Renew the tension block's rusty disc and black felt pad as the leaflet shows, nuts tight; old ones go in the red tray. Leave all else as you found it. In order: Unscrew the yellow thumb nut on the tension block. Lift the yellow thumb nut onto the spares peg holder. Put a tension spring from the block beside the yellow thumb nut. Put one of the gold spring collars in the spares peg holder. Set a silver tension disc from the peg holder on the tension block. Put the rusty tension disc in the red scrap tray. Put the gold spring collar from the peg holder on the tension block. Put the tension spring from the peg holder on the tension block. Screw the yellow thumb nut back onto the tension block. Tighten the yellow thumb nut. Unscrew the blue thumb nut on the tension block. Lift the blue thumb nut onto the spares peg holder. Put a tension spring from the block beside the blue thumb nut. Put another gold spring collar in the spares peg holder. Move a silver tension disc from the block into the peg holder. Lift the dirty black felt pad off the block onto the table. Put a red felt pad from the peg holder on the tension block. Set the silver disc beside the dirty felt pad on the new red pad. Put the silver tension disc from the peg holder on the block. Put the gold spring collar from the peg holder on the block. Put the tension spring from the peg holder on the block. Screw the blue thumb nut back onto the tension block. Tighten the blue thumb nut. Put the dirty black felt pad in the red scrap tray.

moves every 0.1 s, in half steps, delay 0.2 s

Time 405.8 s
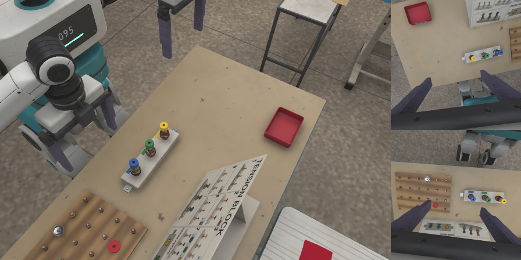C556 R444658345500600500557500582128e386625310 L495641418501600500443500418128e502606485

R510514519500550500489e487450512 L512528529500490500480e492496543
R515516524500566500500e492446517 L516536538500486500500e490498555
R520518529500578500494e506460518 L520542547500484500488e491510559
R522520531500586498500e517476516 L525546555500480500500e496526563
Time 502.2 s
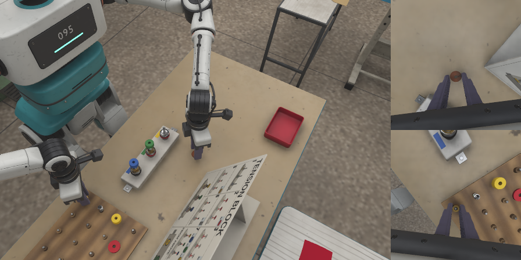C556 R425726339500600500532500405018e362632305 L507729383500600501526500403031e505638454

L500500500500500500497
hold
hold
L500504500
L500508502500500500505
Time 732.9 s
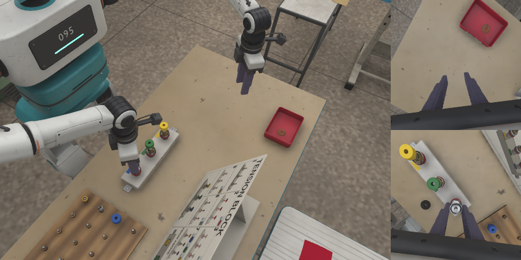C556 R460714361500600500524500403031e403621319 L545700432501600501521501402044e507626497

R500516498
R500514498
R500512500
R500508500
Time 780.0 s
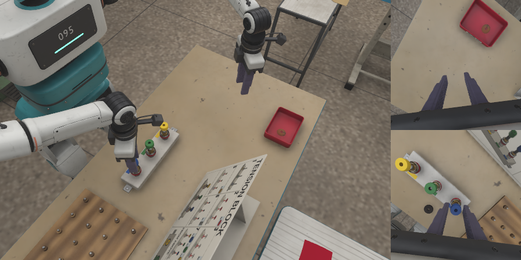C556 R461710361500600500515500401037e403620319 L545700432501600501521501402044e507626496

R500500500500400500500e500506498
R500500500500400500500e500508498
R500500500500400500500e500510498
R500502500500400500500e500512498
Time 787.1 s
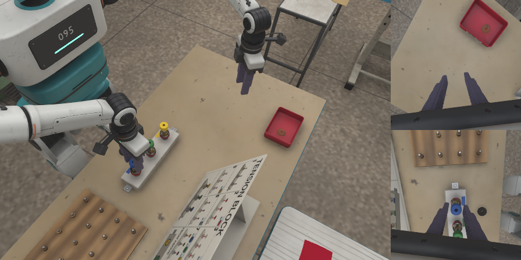C556 R460710361500600500425500566037e404610324 L545700432501600501521501402044e507626496

R500500500500430500500
R500500500500416500500
R500500500500406500500
R500500500500400500500
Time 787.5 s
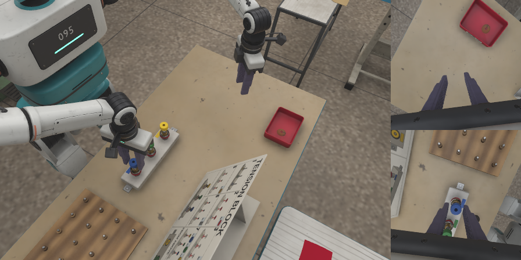C556 R460710361499600500404499527037e404612323 L545700432501600501521501402044e507626496

R500502500500400500500
R500502500500400500500
R500500500500400500500e497510493
R500498500502400500500e497508495
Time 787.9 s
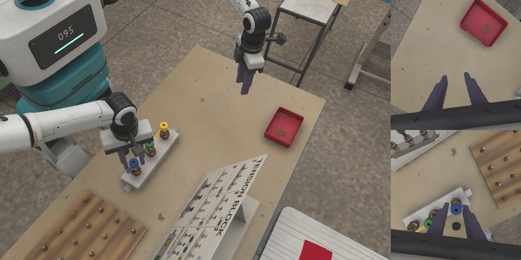C556 R460710361500600500411499454037e404616321 L545700432501600501521501402044e507626497

R502498500502400500500e497510495
R500500500500400500500
R500500500500400498500
R502500500500400498500
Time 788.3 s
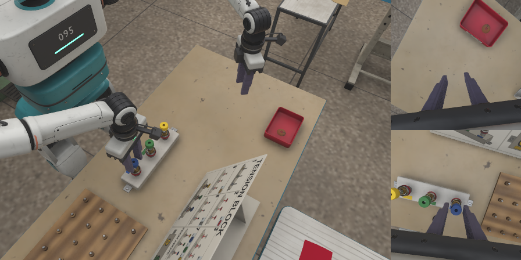C556 R460710361499600500468500405037e403618320 L545700432500600501521501402044e507626497

R500502500500402500500
R500502500500402500500e500508498
R500500500500400500500e500506498
R500500500500400500500e500508498
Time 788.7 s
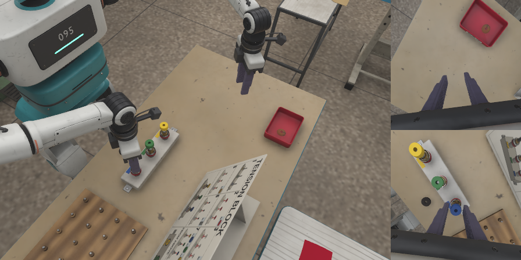C556 R461710361500600500542500409037e403622318 L545700432500600501521501402044e507626497

R500500500500400500500
R500500500500400500500
R500500500500400500500
R500500500500400500500
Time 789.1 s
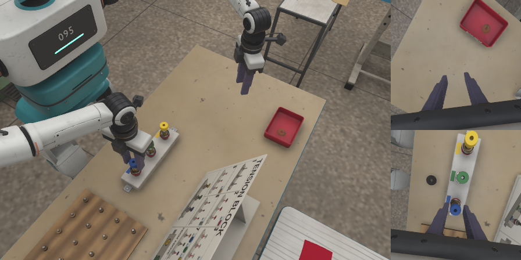C556 R461710361500600500593500464037e402624318 L545700432500600501521501402044e507626497

R498500500500400502500e502504500
R500500500500400500500e502502500
R500500500500400500500e500506498
R500500500500400500500e500508498
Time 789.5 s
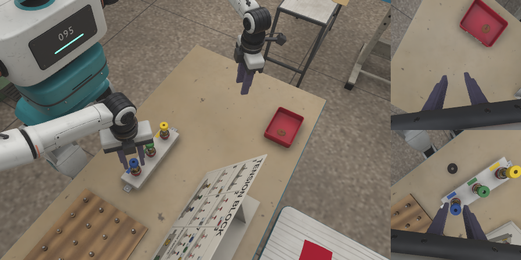C556 R461710362500600500592500538037e402626317 L545700432500600501521501402044e507626497

R500502500500400500500e500508498
R500500500500400500500e498506498
R498500500500402500500
R498500500500412500500
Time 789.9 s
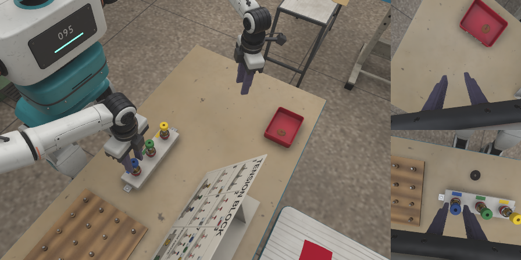C556 R461710362500600500540500592037e402627316 L545700432501600501521500402044e507626496

R500500500500424500500
R500500500498442500500
R500500500498460500500
R500500502500478500500
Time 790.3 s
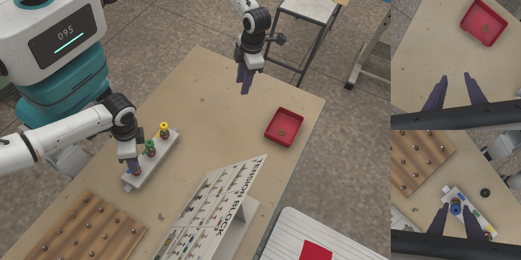C556 R460710362500600500478500598037e402629316 L545700432500600501521501402044e507626496

hold
hold
R500500500500500500478
hold
hold
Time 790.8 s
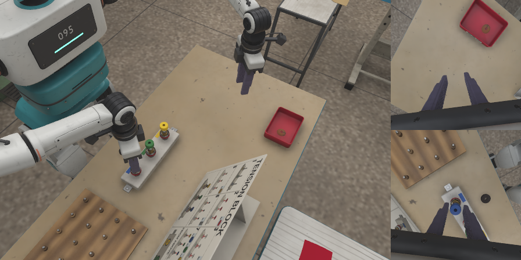C556 R460710362500600500465500594037e402630316 L545700432501600501521501402044e507626496

hold
R500500500500504500500
R500500500500516500500
R500500502500530500500
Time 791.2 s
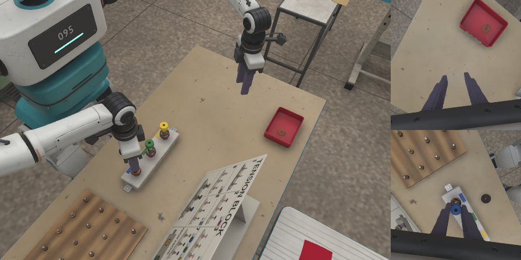C556 R460710362500600500464500593027e402630316 L545700432500600501521501402044e507626496

R500500502500550500500e502492502
R500500500500570500500e502490502
R500500500500584500500e500492502
R500500500500594500500e500492502
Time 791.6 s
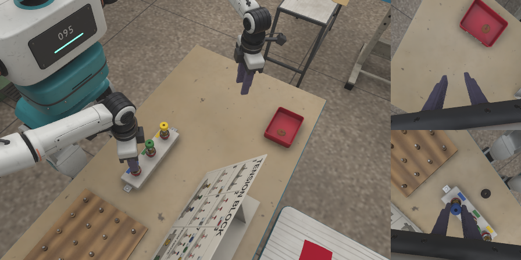C556 R460710362500600500487500599027e402629316 L545700432500600501521501402044e507626496

R500500502500600500500e500494502
R500500502500600500500e502492502
R500500502500600500500e502492502
R500500502500600500500e500492502
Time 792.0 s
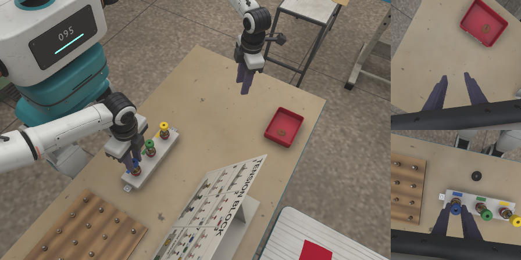C556 R460710362500600500554500584027e402627317 L545700432501600501521501402044e507626497

R500500500500600500500e500492502
R502500500500600500500e502492502
R502500500500600500500e502492502
R502500500500600500500e502492502
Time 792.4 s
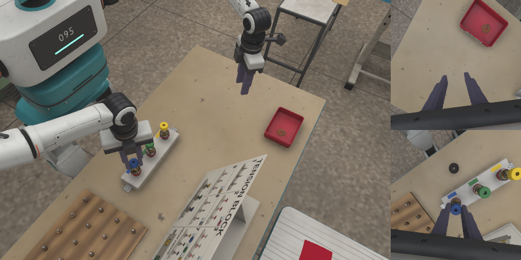C556 R461710361500600500597500523027e402626317 L545700432500600501521501402044e507626496

R502500500500600500500e500490502
R502500500500600500500
R502500500500600500500
R502500500500600500500
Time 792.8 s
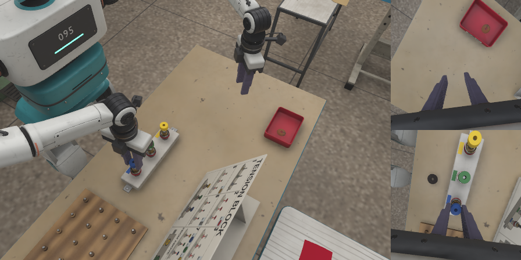C556 R461711361500600500586500450027e402624318 L545700432501600501521501402044e507626496

R502500500500600500500
R502500500498600500500e503484507
R502502500498600500500e505482507
R502502500500600500500e503486507
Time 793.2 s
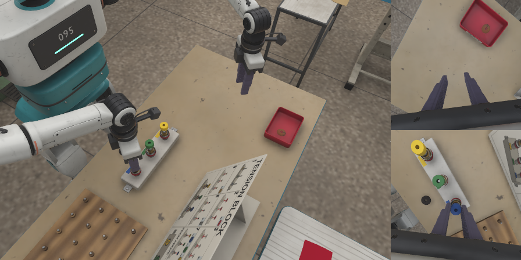C556 R461711361500600500527500404027e402622318 L545700432501600501521501402044e507626496

R502502500500600500500
R502500500500600500500
R502500500500600500500
R502500500500600500500
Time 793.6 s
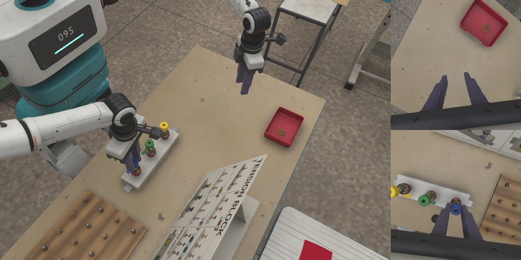C556 R460711361500600500453500412027e403619320 L545700432501600501521501402044e507626496

R502500500500600500500
R502500500500600500500e506478511
R502500500500600500500
R502500500500598500500
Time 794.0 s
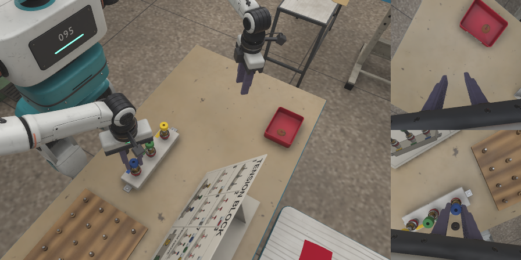C556 R460711361500600500405500469027e403616320 L545700432501600501521501402044e507626496

R502500500500588502500
R502500500500576502500
R500500500500560500500
R500500500500542500500
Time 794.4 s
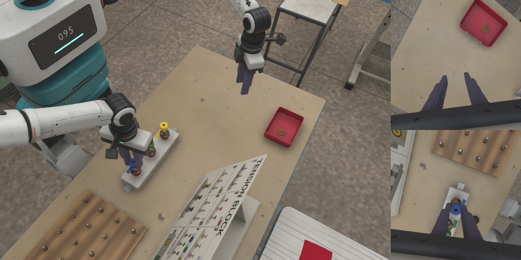C556 R460711361500600500408500540027e404612323 L545700432501600501521501402044e507626496

R500500500500520500500
R500500500500506500500
hold
hold
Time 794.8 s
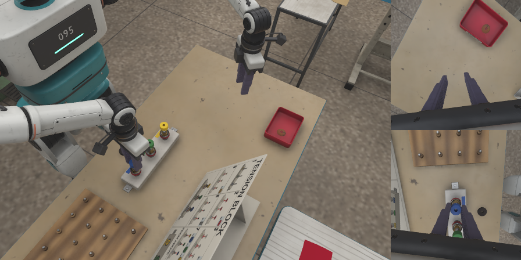C556 R460711361500600500426500567027e404611324 L545700432501600501521501402044e507626496

R500500500500500500514
R500500500500500500510
hold
hold
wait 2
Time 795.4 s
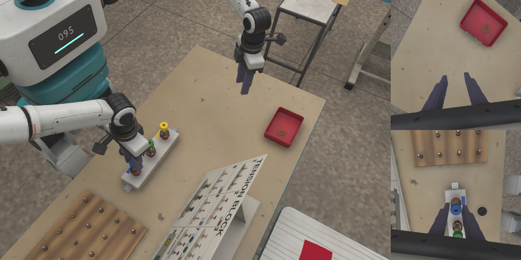C556 R460711361500600500426500568037e404611324 L545700432501600501521501402044e507626497

R500500500500492500500
R500500500500478500500
R500500498500462500500
R500500498500444500500
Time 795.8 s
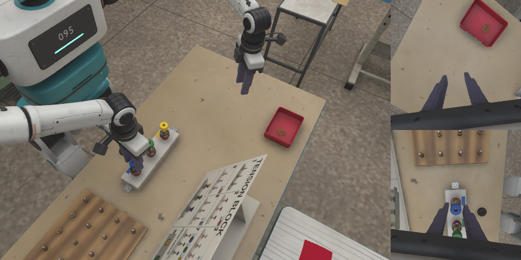C556 R460711361500600500423500564037e404611324 L545700432501600501521501402044e507626497

R500500500500428500500
R500500500500416500500
R500500500500410500500
R500500502500408500500e501510496
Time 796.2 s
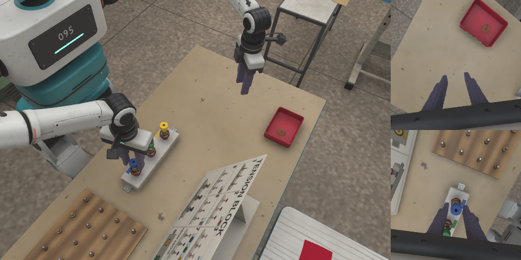C556 R460711361500600500403500522037e404613322 L545700432501600501521501402044e507626497

R500500500500408500500e500508498
R500500500500406500500e499512496
R500502500500406500500e499514494
R500502500500408500500
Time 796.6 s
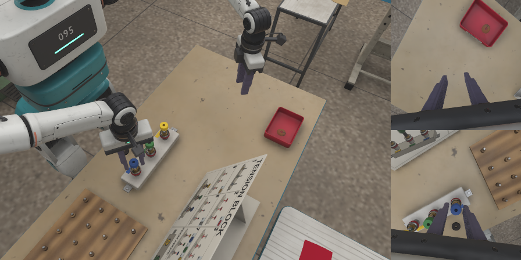C556 R460711361500600500411500454037e403616321 L545700432500600501521501402044e507626497

R500500502500408500500
R500500500500406500500
R500498500500412500500
R500500500500422500500
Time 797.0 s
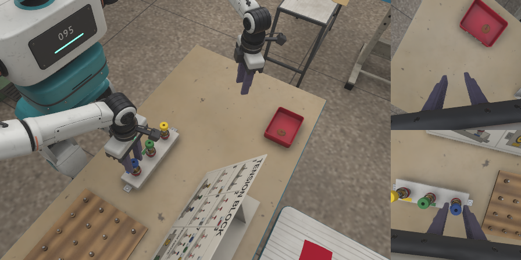C556 R460711361500600500463499407037e403619319 L545700432501600501521501402044e507626496

R500500500500436500500
R500500500500454500500e500500500
R500500500502472500500e500496502
Re500498500
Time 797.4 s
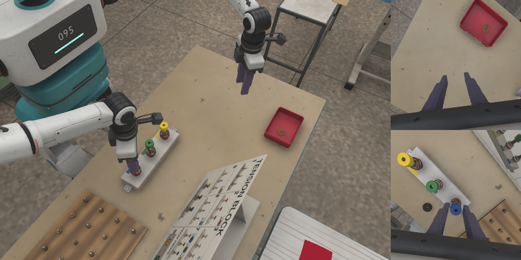C556 R461711361500600499517499401037e403622318 L545700432500600501521501402044e507626496

hold
hold
R500502500500500500478
hold
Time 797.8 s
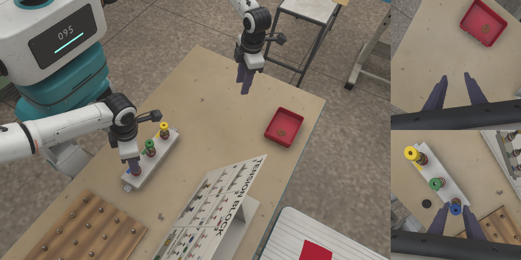C556 R461711361500600500525500403037e403621318 L545700432501600501521500402044e507626496

hold
hold
hold
hold
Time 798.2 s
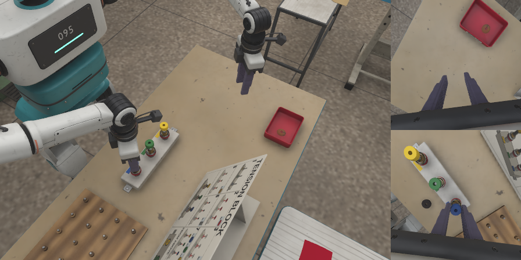C556 R461711361500600500525500403027e403621318 L545700432501600501521501402044e507626496

R500500500500508500500
R500500500498520500500
R500500500498536500500
R500500500500552500500
R500500500500568500500
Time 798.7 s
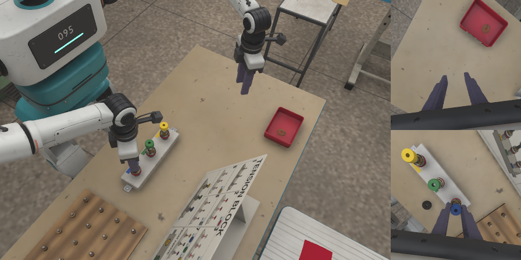C556 R461711361500600500518500402027e403621318 L545700432501600501521501402044e507626496

R500500500498580500500
R500500500498586500500
R500500500500586500500e502484509
R500500500500586500500
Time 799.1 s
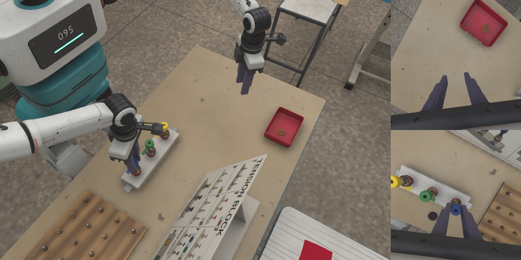C556 R460711361500600500469500405027e403620319 L545700432501600501521501402044e507626496

R500500500500588500500
R500500502500584500500
R500500502500574500500
R502500502500560500500
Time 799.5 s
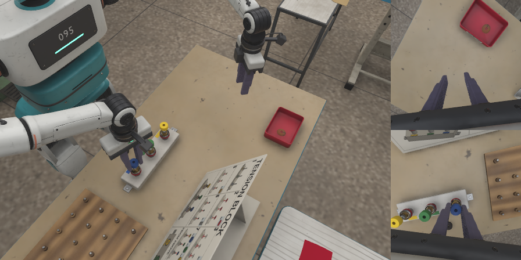C556 R460711361500600500417500444027e403617320 L545700432500600501521501402044e507626497

R502500502500544500500
R502500502500534500500
R502500502500530500500
R502500500500530500500
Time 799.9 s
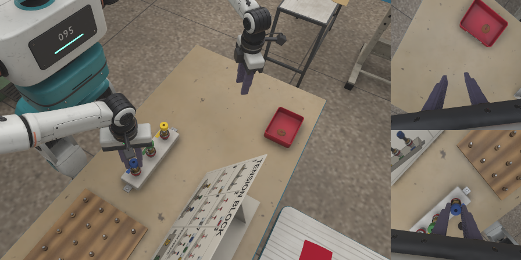C556 R460711361500600500401500487027e403616321 L545700432501600501521501402044e507626496

R500500500500532500500e503488507
R500500500500532500500
R502500502500532500500
R502500502500532500500
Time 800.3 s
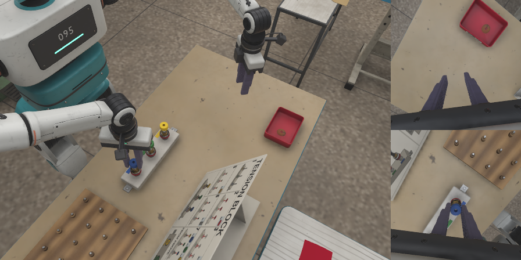C556 R460711361500600500401500511027e403614322 L545700432501600501521501402044e507626497

R502500502500532500500
R502500502500534500500
R502500500500534500500
R502500500500532500500
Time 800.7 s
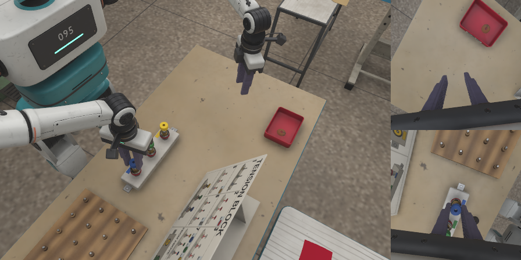C556 R460711361500600500406500534027e404613323 L545700432501600501521501402044e507626496

R502500502500530500500
R502500502500528500500
R502500502502526500500
R502500500502520500500
